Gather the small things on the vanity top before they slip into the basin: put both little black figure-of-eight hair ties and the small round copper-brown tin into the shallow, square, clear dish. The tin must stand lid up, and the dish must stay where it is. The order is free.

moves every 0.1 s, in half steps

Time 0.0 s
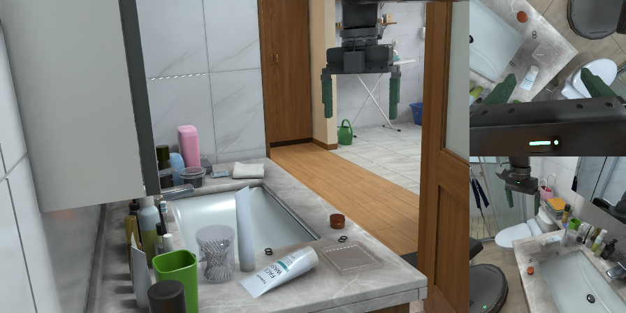C515 R559539455500600500586500448110e646474421

R502498499500500500490
R501506504500496500500
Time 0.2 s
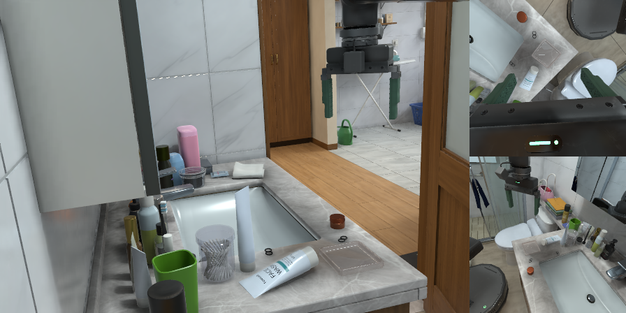C515 R559539455500600500586500449110e646474421

R500520516500492500479
R497542532500484500500
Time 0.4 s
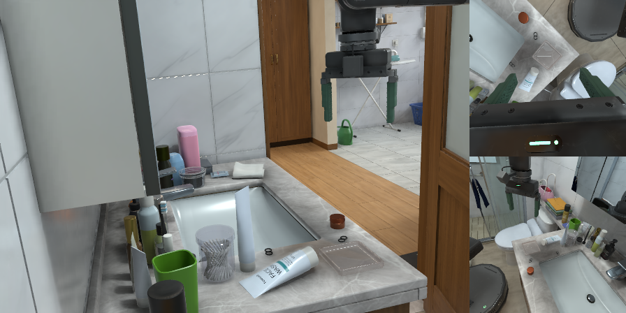C515 R559542457500600500588500452095e645475422

R495564548500474500473
R493578560500466500500
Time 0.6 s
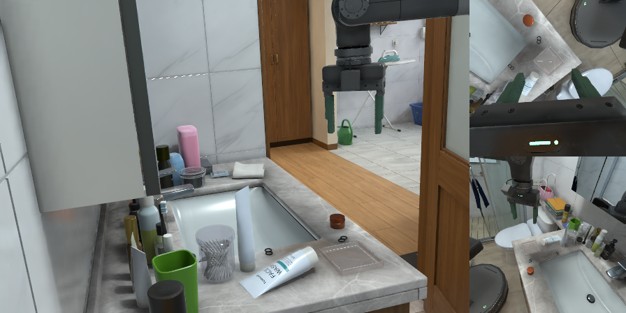C515 R558547462500600500591500459079e642476424

R494584565500464500489
R495586563501464502500
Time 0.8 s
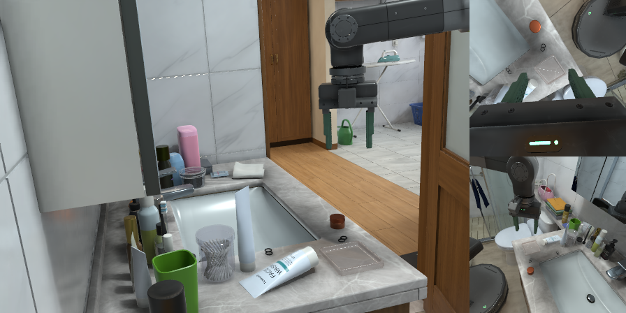C515 R557559470500600500597499475068e638478427

R494588559501464502490
R495588557502466501500
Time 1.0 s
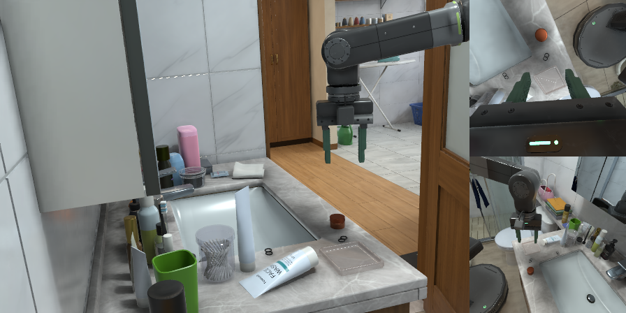C515 R556568477500600500599500488058e634480431

R495590555500466500500
R497592549500466500500
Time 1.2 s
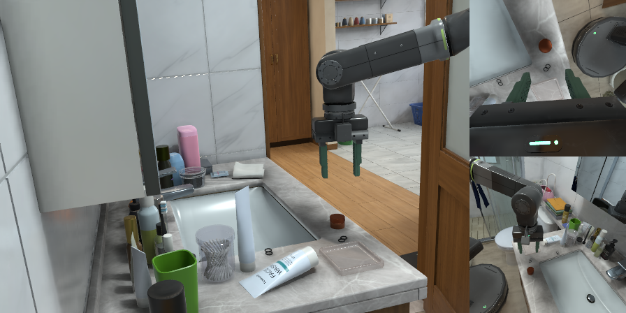C515 R556578483500600499600500501058e629483435

R496590543502466501500
R496580530502470501500
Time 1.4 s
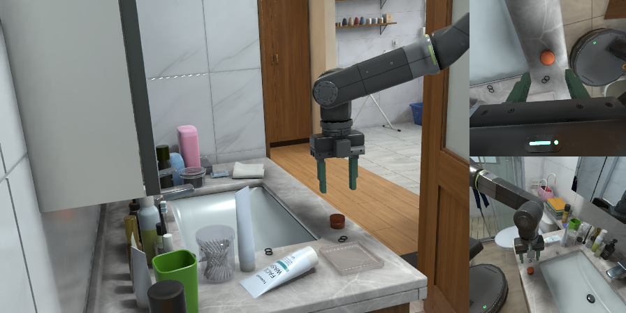C515 R555588487500600500599500513058e624487439

R499566518501476502500
R502548509499484502500
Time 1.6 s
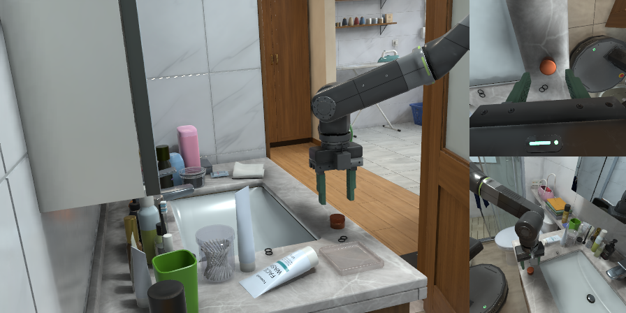C515 R555595489500600500598500521058e621489441

R501530502500490500500
R500516500
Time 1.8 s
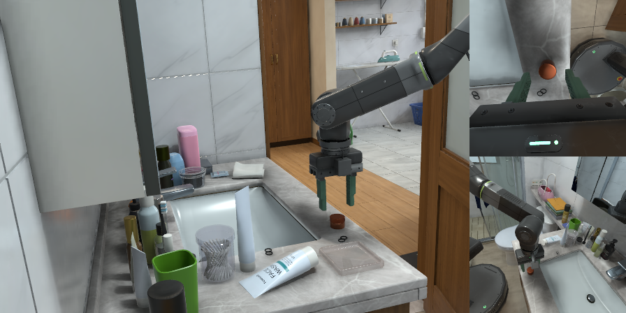C515 R555597489500600500597500524058e619491442

R501504498502498501500
hold
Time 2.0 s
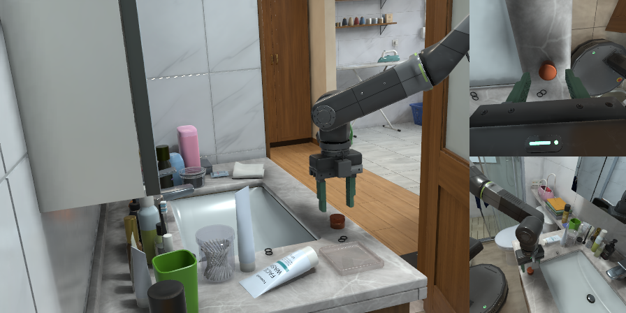C515 R555598489500600500597500524058e619491442

hold
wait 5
R502512494
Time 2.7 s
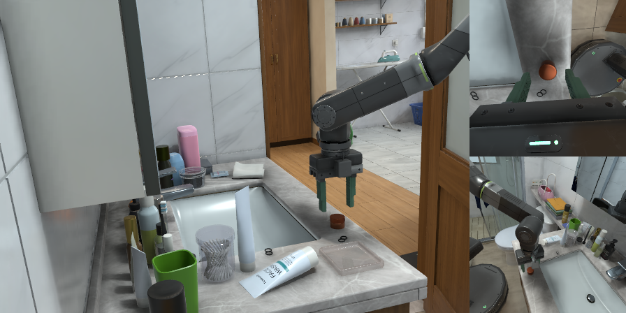C515 R555598489500600500597500524058e619491442

R502526492
R502534494
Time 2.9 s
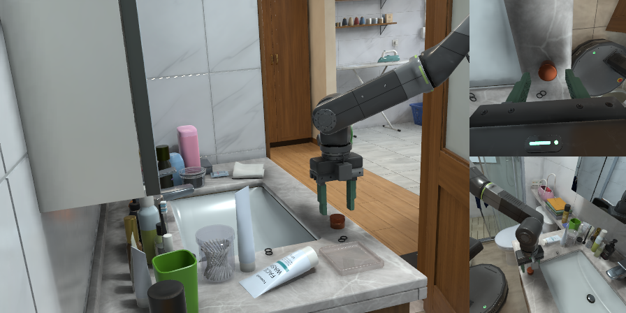C515 R555600488500600500597500524058e618492442

R502532499
R502524499
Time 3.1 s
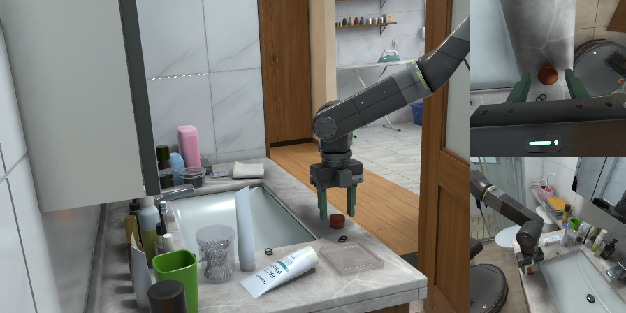C515 R555604488500600500597500524058e617493443

R501514498
R501506498
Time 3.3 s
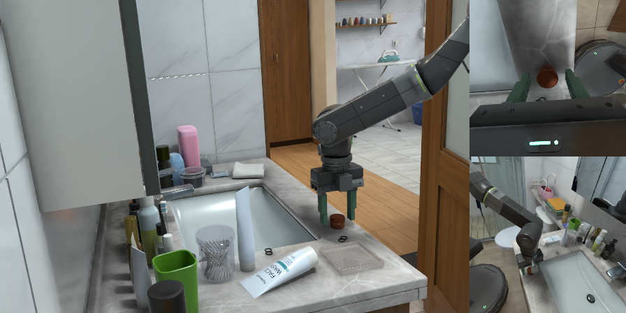C515 R555606488500600500597500524058e616493443

hold
hold
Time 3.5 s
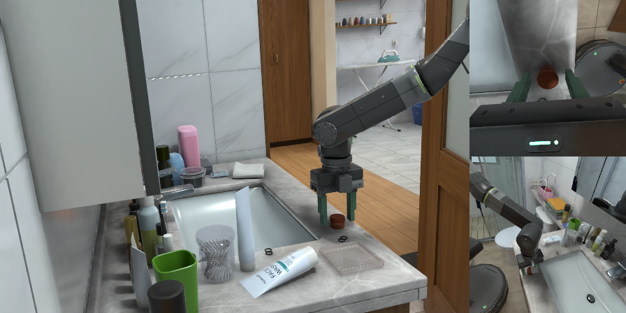C515 R555606488500600500597500524058e616494443

R501500498500500500460
R501500498500500500460
R501498498500500500460
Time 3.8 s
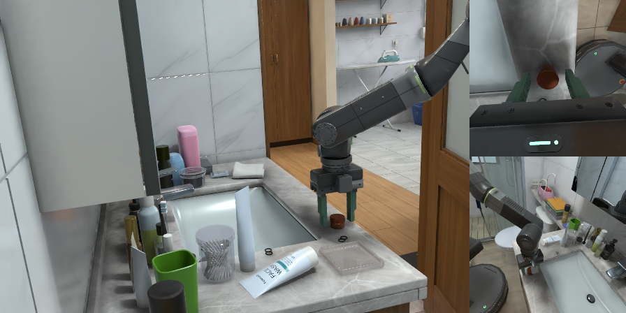C515 R555606488500600500597500524058e616494443

R502498499
R502498499500500500460
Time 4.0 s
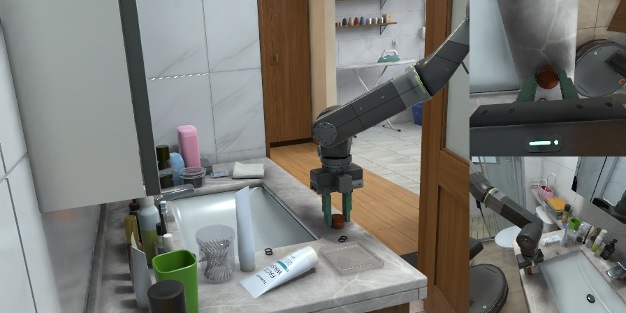C515 R555606488500600500597500524035e616494443

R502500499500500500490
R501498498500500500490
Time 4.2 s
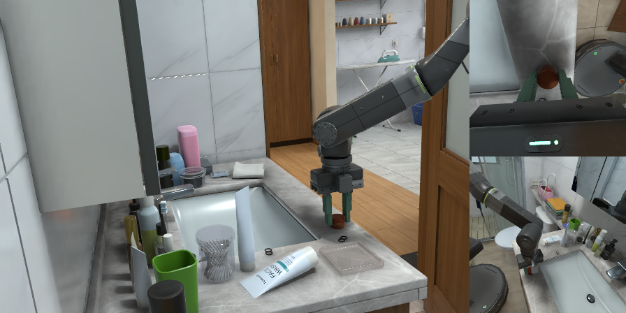C515 R555606488500600500597500524034e616494443

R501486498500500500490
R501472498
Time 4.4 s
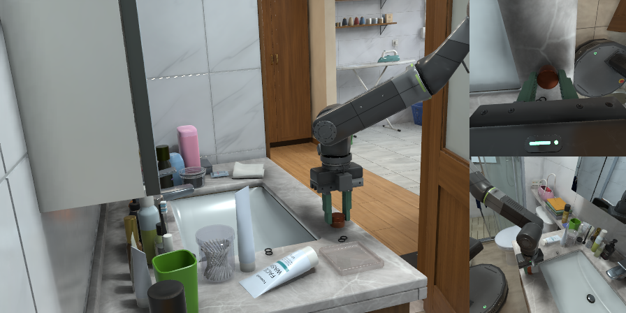C515 R555605488500600500597500524034e616493443

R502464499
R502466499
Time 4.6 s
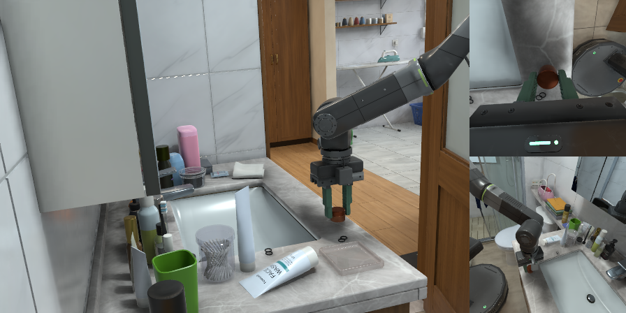C515 R555601488500600500597500524035e618492442

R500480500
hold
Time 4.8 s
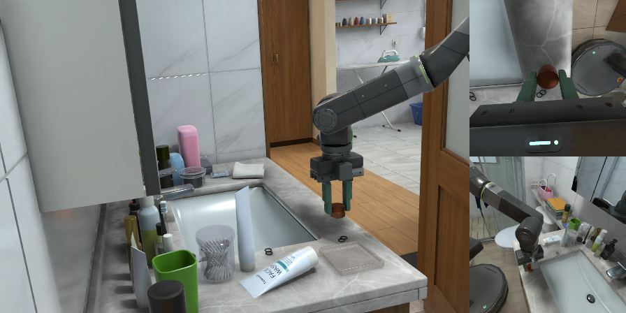C515 R555599488500600500597500524036e619491442

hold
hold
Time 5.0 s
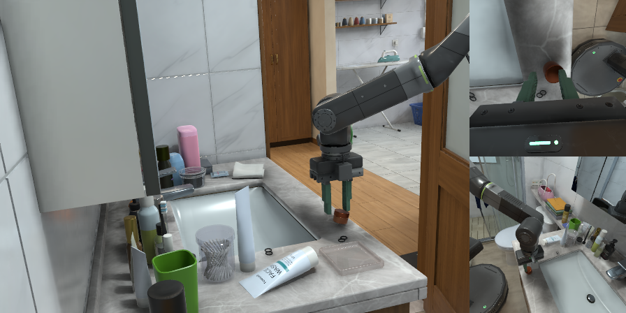C515 R555599488500600500597500524036e619491442

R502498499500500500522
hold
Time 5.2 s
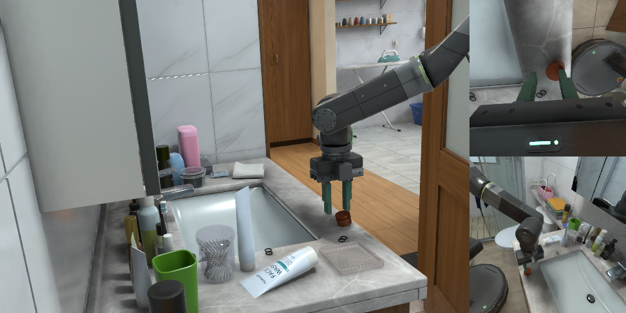C515 R555599488500600500597500524035e619491442

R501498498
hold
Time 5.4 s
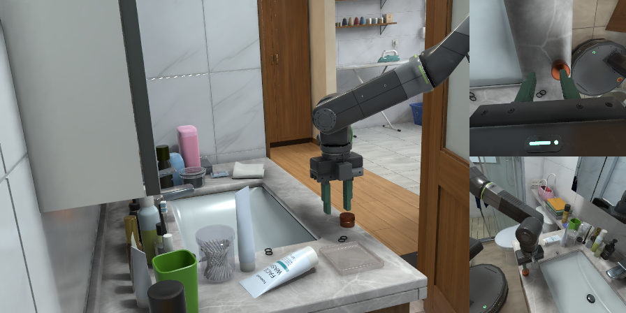C515 R555599488500600500597500524050e619491442

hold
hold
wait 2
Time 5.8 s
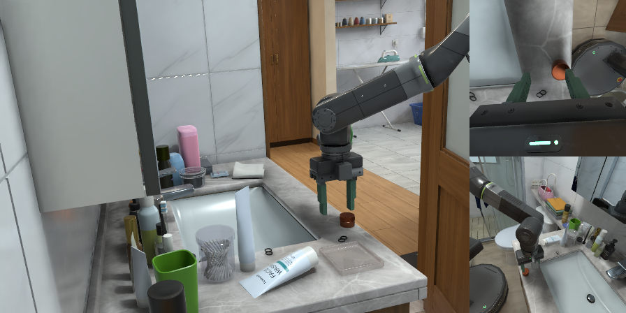C515 R555599488500600500597500524058e619491442

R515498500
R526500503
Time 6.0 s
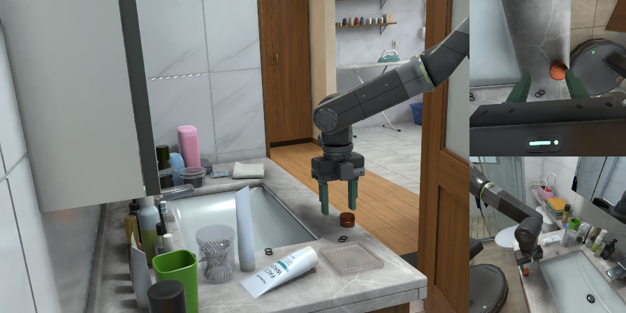C515 R557599488500600500597500524058e619491442

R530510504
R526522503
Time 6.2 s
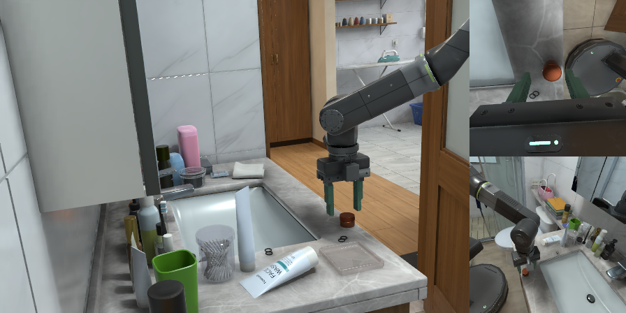C515 R560601489500600500597500524058e621490442

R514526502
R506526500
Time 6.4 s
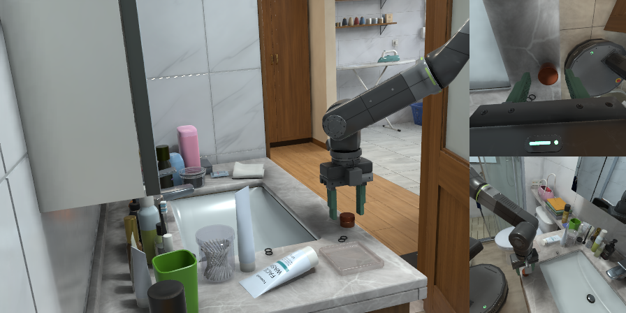C515 R561604489500600500597500524058e620490443

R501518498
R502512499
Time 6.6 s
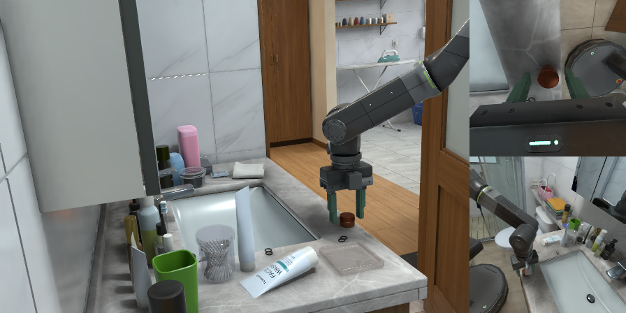C515 R561606489500600500597500524058e619491443

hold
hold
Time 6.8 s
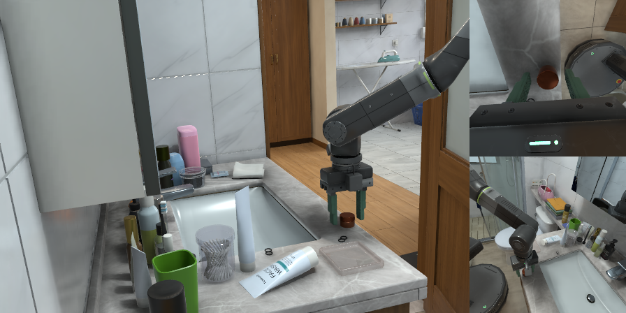C515 R561606489500600500597500524058e619491444

R501498498500500500460
R501498498500500500460
R501500498502500501460
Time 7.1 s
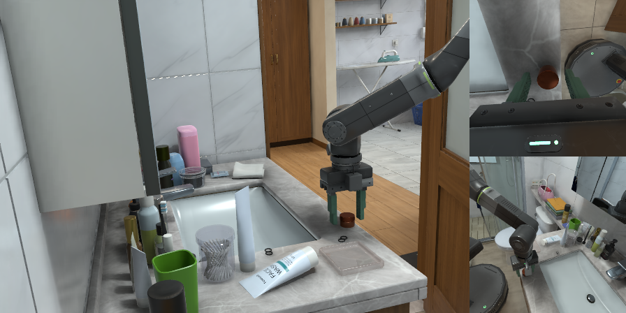C515 R561606489500600500597500524049e619491444

R501500498502500501460
R501498496500500500490
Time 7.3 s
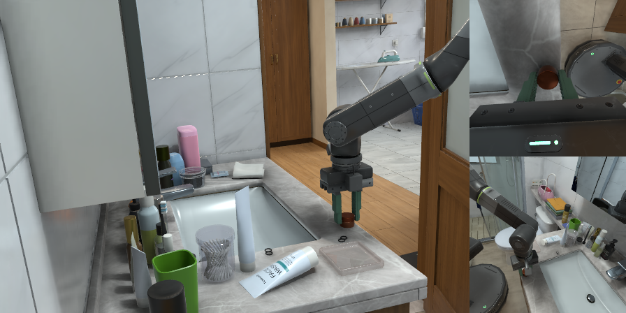C515 R561606489500600501597500524034e619491443

R501498498500500500490
R501496498499500502490
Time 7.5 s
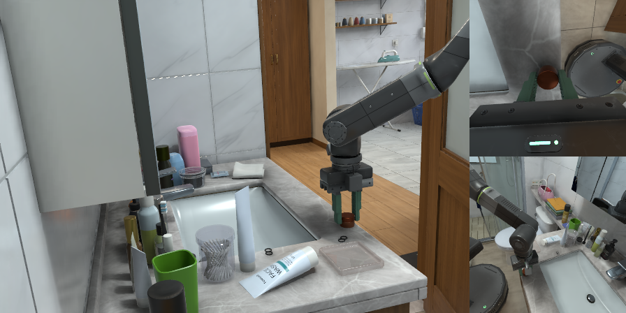C515 R561606489500600500597500524034e619491443

R502486499
R502472499500500500500
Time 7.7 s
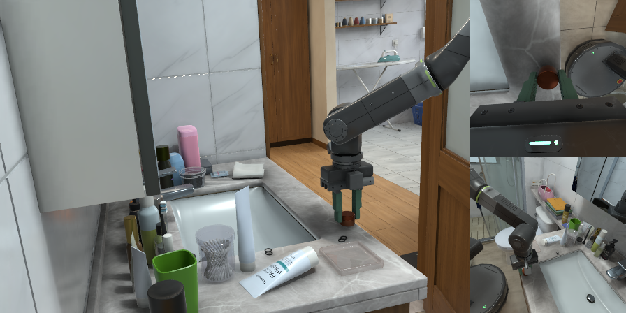C515 R561605489500600500597500524034e620491443

R501466498
R501468498
